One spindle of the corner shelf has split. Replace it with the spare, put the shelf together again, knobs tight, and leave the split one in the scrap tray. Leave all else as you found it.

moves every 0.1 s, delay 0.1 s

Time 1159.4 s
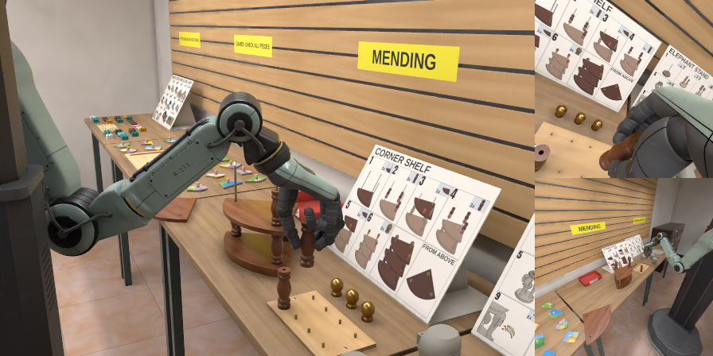C517 R518599466499600500598500519021t520535648i531575650m508575650r487549577e416586459

R501544498
R501545499
R500539499
R500530500
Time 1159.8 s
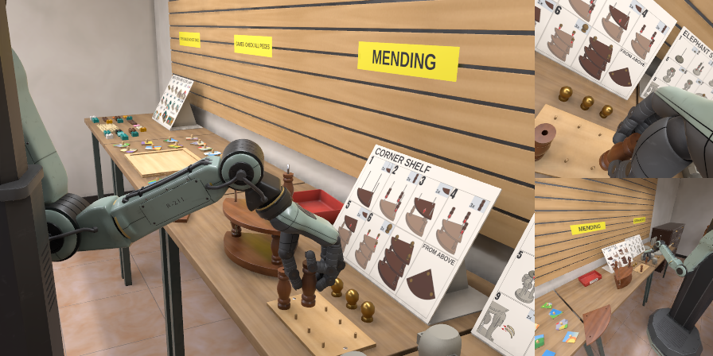C517 R519619465500600500598500518021t520535648i531575650m508575650r487549577e409589459

R500518501
R499507501
hold
hold
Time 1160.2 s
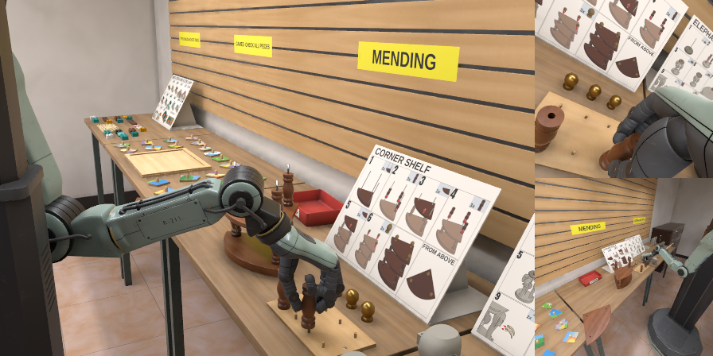C517 R519628464500600500598500518021t520535648i531575650m508575650r487549577e406589459

R500500501
R501501501
R502503502
R502503502
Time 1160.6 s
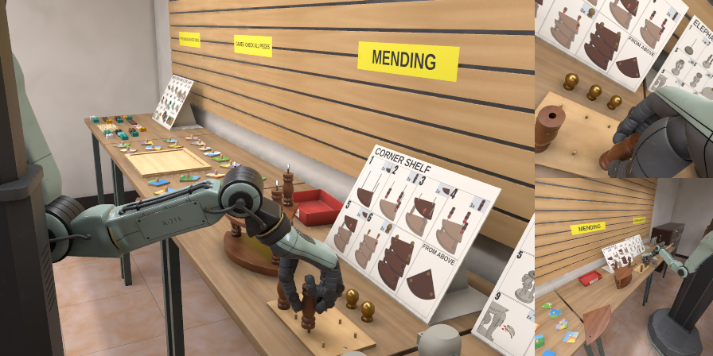C517 R519628465500600500598500518021t520535648i531575650m508575650r487549577e406589459

hold
hold
hold
R500501500
R501503500
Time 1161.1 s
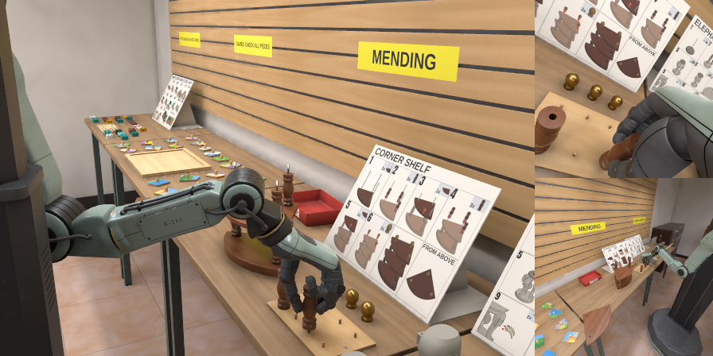C517 R519629465500600500598500518021t520535648i531575650m508575650r487549577e406589459

R501503500
R500502500
R499502500
R500503500
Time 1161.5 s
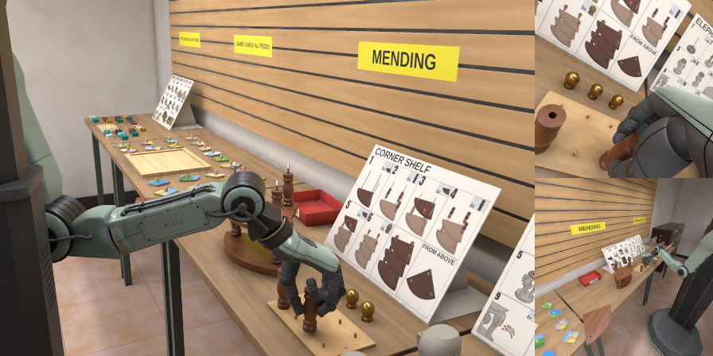C517 R520630465500600500598500518021t520535648i531575650m508575650r487549577e406589459

R500503500
R500503500
R500503500
R500502500
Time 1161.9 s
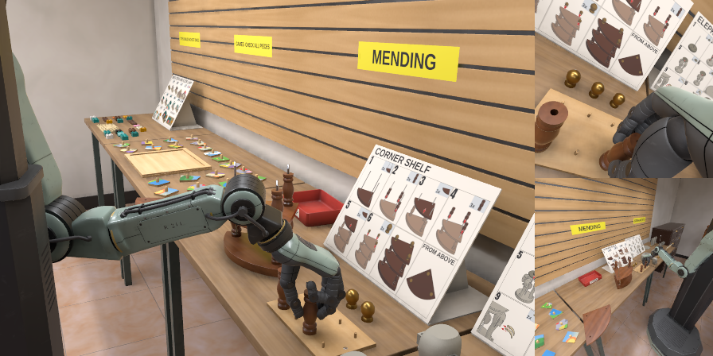C517 R520632465500600500598500518021t520535648i531575650m508575650r487549577e406589459

R500501500
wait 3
Rt500501500
Ri500499500m500499500
Rt500499500i500501500m500501500
